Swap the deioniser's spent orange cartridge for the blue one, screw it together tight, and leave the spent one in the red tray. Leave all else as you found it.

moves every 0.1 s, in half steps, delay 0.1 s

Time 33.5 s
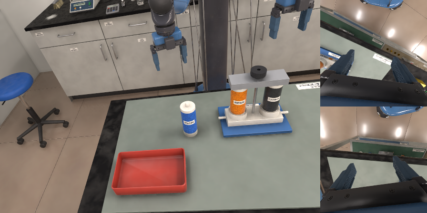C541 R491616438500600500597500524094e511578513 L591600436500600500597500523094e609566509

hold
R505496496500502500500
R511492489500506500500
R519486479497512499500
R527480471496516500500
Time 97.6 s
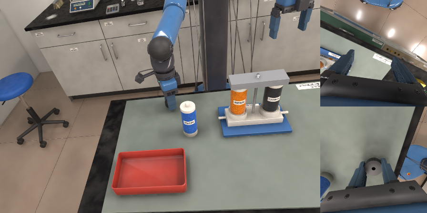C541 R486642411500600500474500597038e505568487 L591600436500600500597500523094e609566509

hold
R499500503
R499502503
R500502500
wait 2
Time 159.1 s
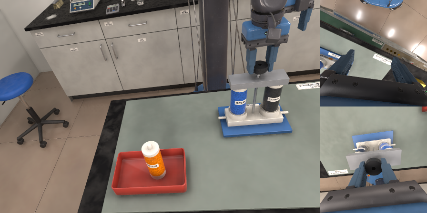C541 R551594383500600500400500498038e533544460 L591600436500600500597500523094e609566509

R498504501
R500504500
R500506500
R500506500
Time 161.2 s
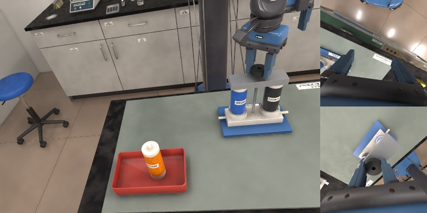C541 R551597382499600500430500572038e532544460 L591600436500600500597500523094e609566509

R500502500500576500500
R500502500500578500500
R500502500500578500500
R500502500498576501500
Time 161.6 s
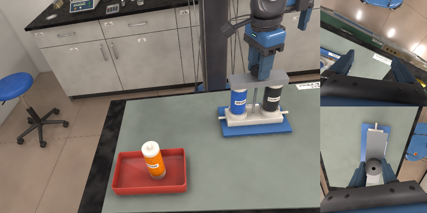C541 R551597382499600500482500598038e533544460 L591600436500600500597500523094e609566509

R500502500498576501500
R500502500500578500500
R500502500498578501500
R500502500498576501500
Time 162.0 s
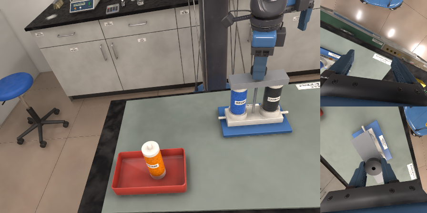C541 R551597382500600500539500592038e533544460 L591600436500600500597500523094e609566509

R500502500498576501500
R500502500498576501500
R500502500498576501500
R500502500498576501500
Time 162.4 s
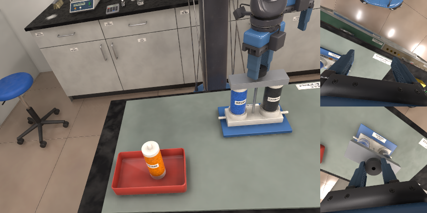C541 R551597382500600500583500555038e533544460 L591600436500600500597500523094e609566509

R500502500498576501500
R500502500498576501500
R500502500498576501500
R500502500498576501500
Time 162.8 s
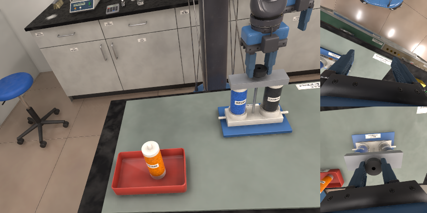C541 R551597382500600500600500500038e532544460 L591600436500600500597500523094e609566509

R500502500498576501500
R500502500498576501500
R500502500498576501500
R498502501498576501500
